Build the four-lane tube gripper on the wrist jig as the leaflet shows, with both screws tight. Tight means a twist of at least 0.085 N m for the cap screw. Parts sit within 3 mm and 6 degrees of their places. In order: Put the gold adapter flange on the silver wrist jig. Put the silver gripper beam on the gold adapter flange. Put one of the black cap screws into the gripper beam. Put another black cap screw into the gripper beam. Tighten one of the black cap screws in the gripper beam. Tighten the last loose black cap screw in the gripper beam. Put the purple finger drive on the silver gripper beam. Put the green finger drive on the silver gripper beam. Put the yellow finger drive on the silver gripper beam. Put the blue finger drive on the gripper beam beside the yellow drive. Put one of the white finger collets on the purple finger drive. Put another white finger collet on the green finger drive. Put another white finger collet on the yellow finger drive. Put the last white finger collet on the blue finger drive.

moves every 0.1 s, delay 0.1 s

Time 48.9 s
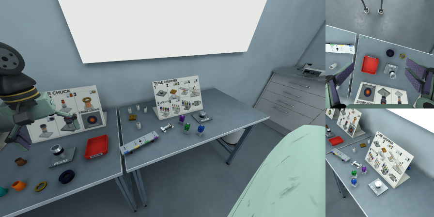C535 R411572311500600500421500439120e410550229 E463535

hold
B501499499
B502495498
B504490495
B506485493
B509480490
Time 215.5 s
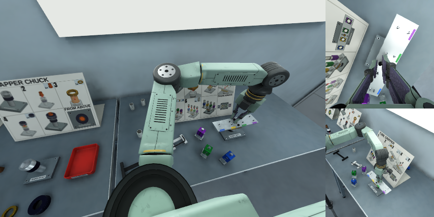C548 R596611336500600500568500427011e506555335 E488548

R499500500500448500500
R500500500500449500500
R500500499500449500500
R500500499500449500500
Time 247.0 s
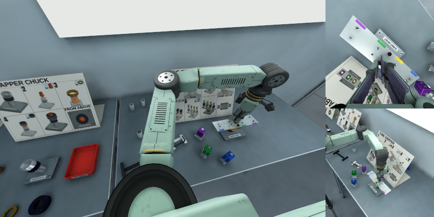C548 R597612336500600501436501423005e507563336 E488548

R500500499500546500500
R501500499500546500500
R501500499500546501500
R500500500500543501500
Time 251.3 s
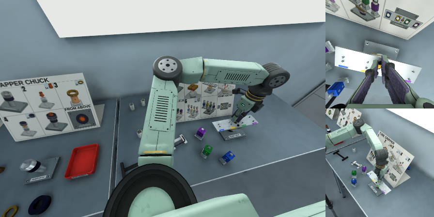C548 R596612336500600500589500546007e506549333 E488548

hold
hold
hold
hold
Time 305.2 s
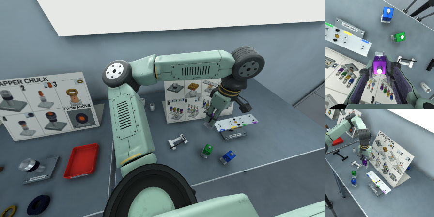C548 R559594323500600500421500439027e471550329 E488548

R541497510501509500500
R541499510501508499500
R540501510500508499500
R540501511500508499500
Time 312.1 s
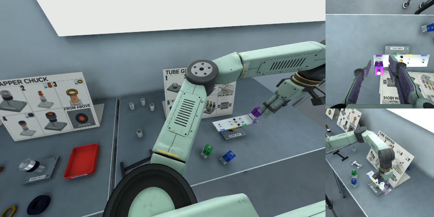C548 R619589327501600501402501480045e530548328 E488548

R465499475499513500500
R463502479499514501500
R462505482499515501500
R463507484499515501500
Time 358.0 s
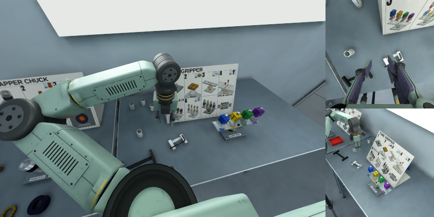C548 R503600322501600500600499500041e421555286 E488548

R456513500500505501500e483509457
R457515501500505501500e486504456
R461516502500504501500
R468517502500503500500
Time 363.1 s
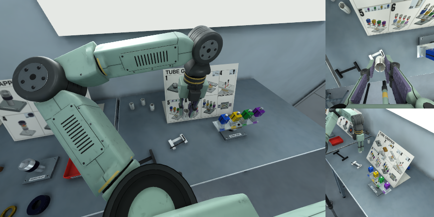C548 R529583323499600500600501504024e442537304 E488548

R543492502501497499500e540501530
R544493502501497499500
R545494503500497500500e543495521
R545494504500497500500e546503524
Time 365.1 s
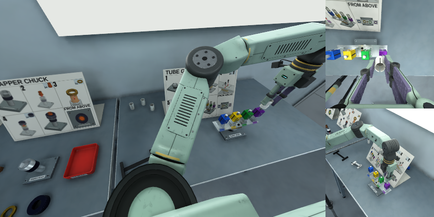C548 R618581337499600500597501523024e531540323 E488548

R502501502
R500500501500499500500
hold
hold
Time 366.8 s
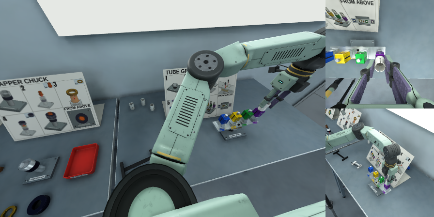C548 R620587338500600500597500524024e532542324 E488548

R500504500
R500506500
R500500500
hold
hold
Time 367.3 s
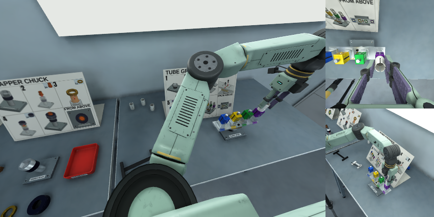C548 R620587338500600500597500524024e532542324 E488548

hold
hold
hold
R500500500500500500515
hold
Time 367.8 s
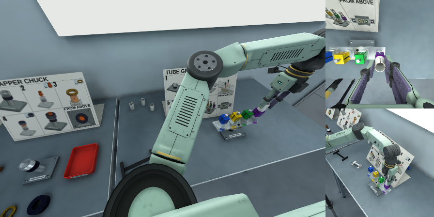C548 R620587338500600500597500524024e532542324 E488548

hold
hold
hold
hold
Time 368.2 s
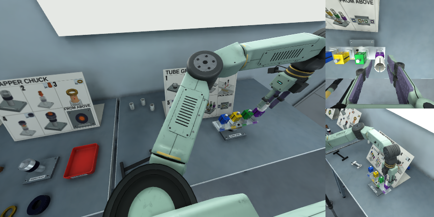C548 R620587338500600500597500524040e532542324 E488548

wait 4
R500490499
R499481499
R492475498500500501500
R483477496
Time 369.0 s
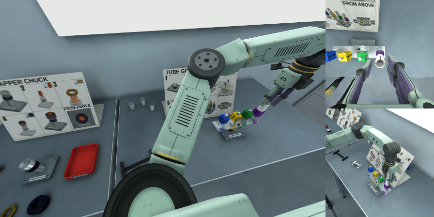C548 R619581338500600500597500524040e532539323 E488548

R470484493500499500500
R460494491
R455499491500499500500
R455501491499498501500e456503510
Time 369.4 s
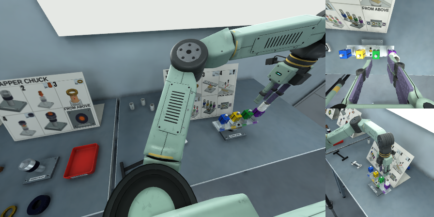C548 R606577335500600501597500525040e520535325 E488548

R455502491499497501500e458511512
R455503492
R456503492499498501500
R456503491499497501500
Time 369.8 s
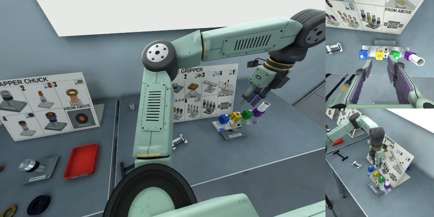C548 R587577331500600501596500528040e501537328 E488548

R456503491499497500500
R455504492499497500500e457506496
R456505492499497501500
R456506493
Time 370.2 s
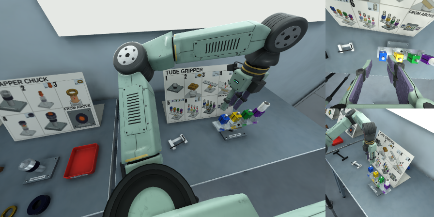C548 R566579326500600500595500533040e478539326 E488548

R456506493500498501500
R456506493500497501500
R457506494499497501500
R456507495499497501500e458508480
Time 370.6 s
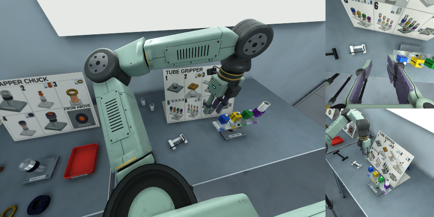C548 R550581323500600501593500536040e464540322 E488548

R458507497499497500500
R458508498
R456509499499497501500
R453509499500497501500e460512470
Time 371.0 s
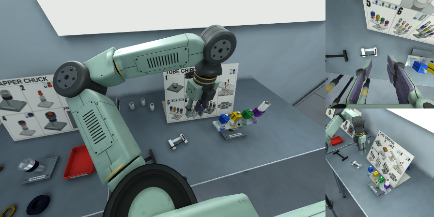C548 R532584322500600500592500539040e447545313 E488548

R452509500500497501500e459503459
R452510501500497501500e461500454
R454511503499497500500e467506458
R454512505499497500500e471503455
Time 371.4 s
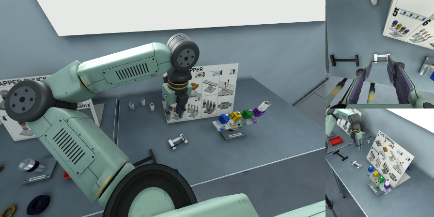C548 R512588322500600500590500543040e430548296 E488548

R457513508500497501500
R463512512500497501500e484508472
R470513519500497500500e491499478
R475514525500497501500e496494485
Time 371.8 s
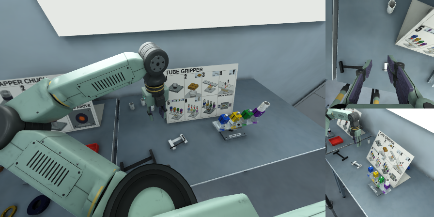C548 R494594326500600499588500547040e420552280 E488548

R476515529501497501500
R477516533501497501500
R477517536501497500500
R479517538501497500500
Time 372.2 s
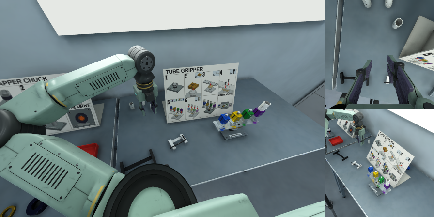C548 R483601340500600499586500551040e418553278 E488548

R484516538501497501500
R490516539501498501500
R500515541501498500500
R509514541
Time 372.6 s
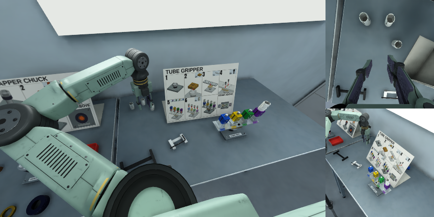C548 R477607354500600499584501554040e420555283 E488548

R515513535
R517511527
R515507517
R512505511
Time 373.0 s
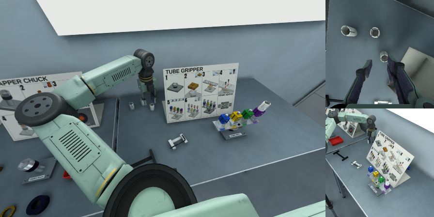C548 R482612368500600499584501555040e426558296 E488548

R507503505
hold
hold
hold
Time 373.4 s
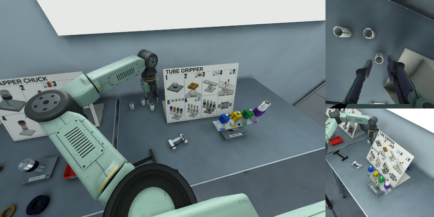C548 R485613369500600500584500555040e428558299 E488548

R499504500
R498510500
R498515500
R500517500
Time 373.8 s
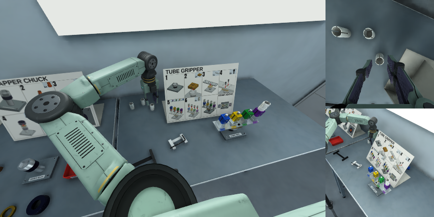C548 R484616369500600500584500555040e428559299 E488548

R500516500
R500514500
R500510500
R500506500
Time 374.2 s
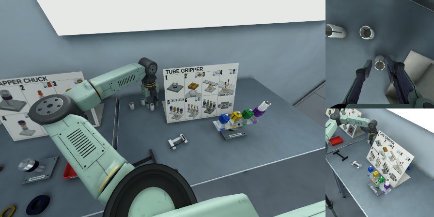C548 R484622369500600500584500555040e427562299 E488548

R500503500
R500501500
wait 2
R500500500500500500460
hold
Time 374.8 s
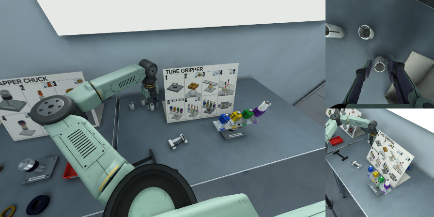C548 R484624369500600500584500555040e427563299 E488548

hold
hold
hold
hold
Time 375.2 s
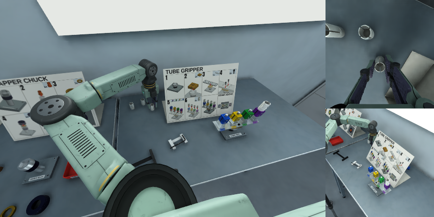C548 R484624369500600500584500555025e427563299 E488548

hold
hold
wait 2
R500490500e500498501
R500479498
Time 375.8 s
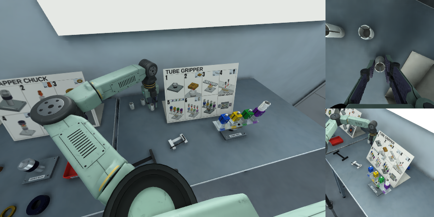C548 R484624369500600500584500555025e427563299 E488548

R496471493
R492467487499501500500
R487468478499502500500
R485474469499502500500
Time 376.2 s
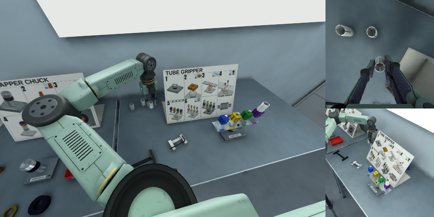C548 R483614367500600500584500554025e426560296 E488548

R489479462500503500500
R495481458499503500500
R504484458499504500500e490495475
R512485462499504500500
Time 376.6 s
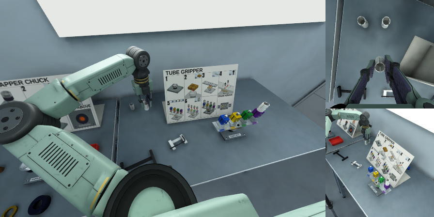C548 R479604351500600501586500551025e420555283 E488548

R520486463499504500500
R526486464499504500500
R529487465499505500500
R530487469499505499500
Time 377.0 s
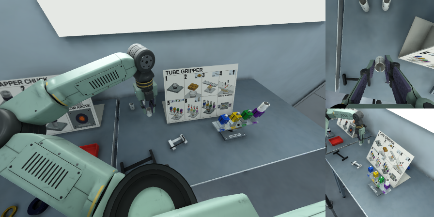C548 R486597335499600501589500546025e419551277 E488548

R531487475499504499500
R533488480499503499500
R538488486499503500500
R541489491499503500500e522484528
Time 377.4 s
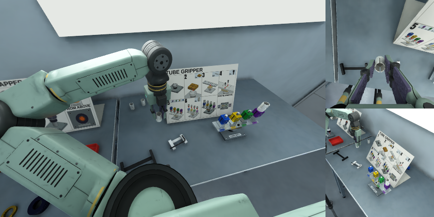C548 R500592324499600500592500540025e422545280 E488548

R546489496500504499500
R548489498500504499500e531496542
R549489500500503499500e535496544
R548491501500503499500e537500543
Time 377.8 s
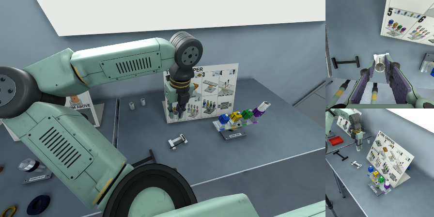C548 R518586322499600500594501535025e434538295 E488548

R545491500500503499500e539500539
R545491500500503500500
R543490502500503500500e541498528
R545489502500504499500e544505530
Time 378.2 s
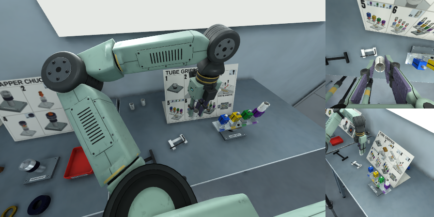C548 R538583322499600499595501531025e450537311 E488548

R545491503500504499500
R545493504501503500500
R545496505501503499500e542493513
R544498507e543506517
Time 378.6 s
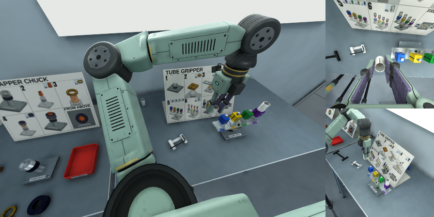C548 R559578324499600499597501526025e474535323 E488548

R543501509500501499500e544514518
R544502510500501500500
R543501510501502500500
R544500510
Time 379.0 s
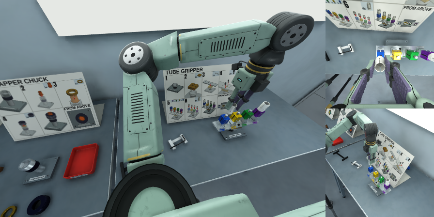C548 R575578328499600499597501524025e488538328 E488548

R544500510501501499500e542503502
R542501511501501499500
R537504509
R530506507
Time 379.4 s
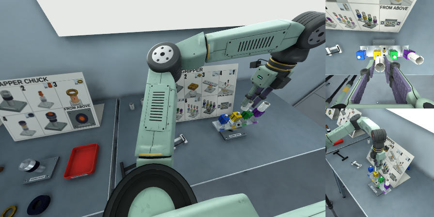C548 R594578332499600499598501522025e507539329 E488548

R522507505
R514506504
R507504502
hold
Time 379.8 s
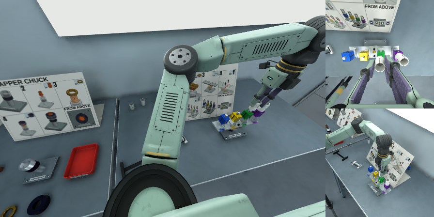C548 R604581334499600500598501522025e516540328 E488548

hold
hold
hold
R499501500
R499503500
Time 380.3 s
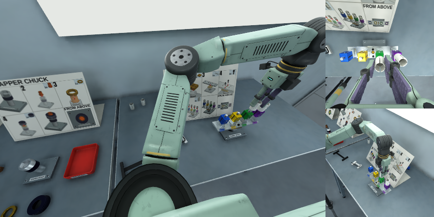C548 R605581335500600500598500522025e517540328 E488548

R499505500
R499506500
R499506500
R500505500
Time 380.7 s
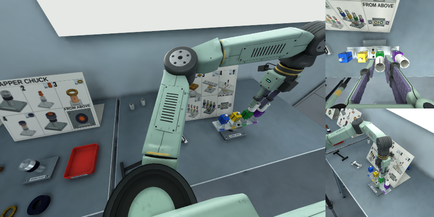C548 R604584335500600500598500522025e516541329 E488548

R500504500
R500504500
R500505500
R500505500
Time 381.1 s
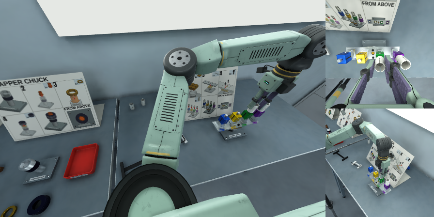C548 R604585335500600500598500522025e516542329 E488548

R500505500
R500505499
R500505500
R500504500
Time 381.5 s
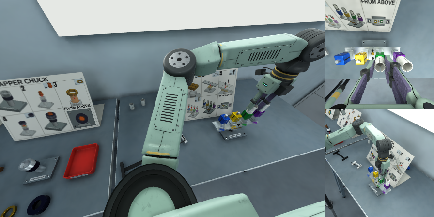C548 R604587335500600500598500522025e516543329 E488548

R500506500
R500508500
R500510500
R500511500
R500500501
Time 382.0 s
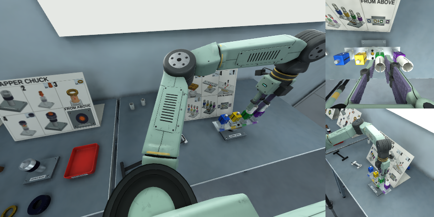C548 R605588335500600500598500522025e516543330 E488548

hold
hold
hold
hold
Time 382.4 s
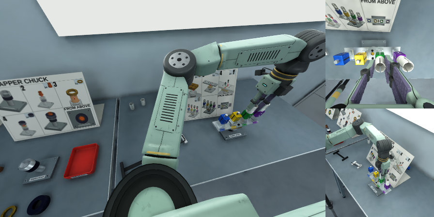C548 R604588335500600500598500522024e516543330 E488548

hold
R500499500500501500515
hold
hold
R500500499
